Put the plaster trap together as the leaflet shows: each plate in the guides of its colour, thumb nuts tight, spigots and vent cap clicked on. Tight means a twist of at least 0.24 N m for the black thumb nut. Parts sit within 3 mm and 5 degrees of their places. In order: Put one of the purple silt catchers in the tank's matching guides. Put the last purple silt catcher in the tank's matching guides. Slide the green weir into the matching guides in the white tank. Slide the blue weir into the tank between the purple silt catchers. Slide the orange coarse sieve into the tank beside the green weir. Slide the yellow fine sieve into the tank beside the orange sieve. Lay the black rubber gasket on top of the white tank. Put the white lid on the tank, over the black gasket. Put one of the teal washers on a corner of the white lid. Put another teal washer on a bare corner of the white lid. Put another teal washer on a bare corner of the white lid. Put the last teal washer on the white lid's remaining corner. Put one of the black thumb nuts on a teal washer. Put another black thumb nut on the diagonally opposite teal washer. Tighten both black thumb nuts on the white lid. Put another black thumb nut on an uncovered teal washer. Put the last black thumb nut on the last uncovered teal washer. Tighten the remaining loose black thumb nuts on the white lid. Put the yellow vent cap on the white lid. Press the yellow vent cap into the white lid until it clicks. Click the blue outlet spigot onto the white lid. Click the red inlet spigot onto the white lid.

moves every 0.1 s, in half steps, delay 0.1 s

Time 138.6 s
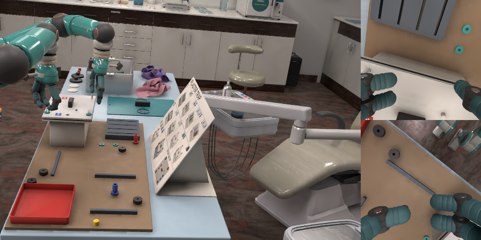C522 R406630578501600499428501570019t500481630i512517631m488517631e404575504 L439639633492600500535503406057t500544644i512470632m488469632e395587689

L553542411502484502500t500490487i500506499m500510498
L538568434500488500500t500489489i500505500m500505500
L518596459500492500500t500490493i500505500m500505500e524538469
L503608484t500492497
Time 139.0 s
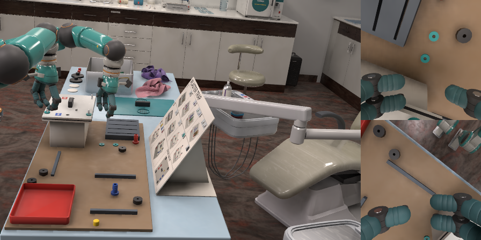C522 R407630577501600499428501570019t500481630i512517631m488517631e405575504 L447653618490600500544505410036t500531630i512477631m488478631e404594675

L494602496t500494499
L492582502t500495500
L494560502
L496532500t500496499i500502499m500502499
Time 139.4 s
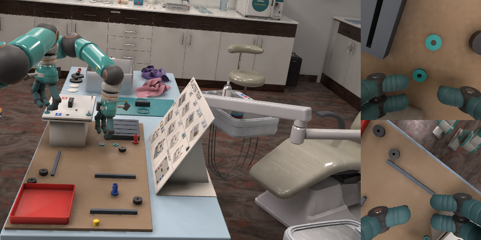C522 R407630578501600499428502570019t500481630i512517631m488517631e404575504 L446671618490600500544504410027t500524629i512480631m488480630e405602676

L498510500t500499500i500501500m500501500
Lt500497499i500503499m500503499
Lt500498501i500500501m500500501
L500502500t500498500i500501500m500501500
L496512502i500499501m500499501
